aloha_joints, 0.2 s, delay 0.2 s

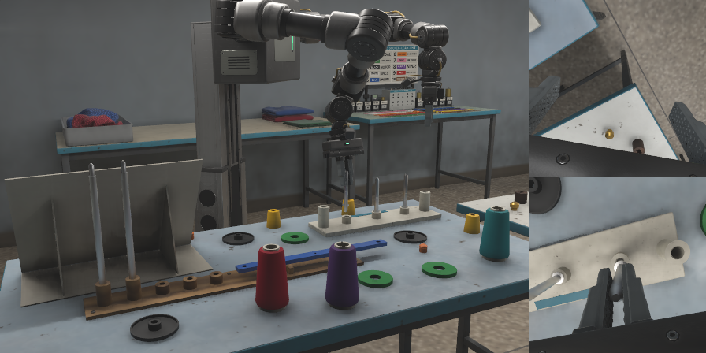R joints 84 6 -130 119 -71 -29 74, 372 -172 143, 17 -20 -97, -76 -65 0, 11. L joints 91 31 -102 85 -78 2 144, 573 264 273, 0 0 -100, 0 100 0, 110. Torso joints 881. Camera 649 -1589 485, -34 91 -22, 94 35 -2
[1.587, 0.533, -1.786, 1.475, -1.366, 0.034, 2.515, 1.00, 1.461, 0.105, -2.277, 2.082, -1.243, -0.514, 1.295, 0.10, 0.881]

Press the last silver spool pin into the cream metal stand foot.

[1.587, 0.532, -1.786, 1.474, -1.367, 0.034, 2.515, 1.00, 1.458, 0.107, -2.277, 2.076, -1.240, -0.515, 1.286, 0.00, 0.881]
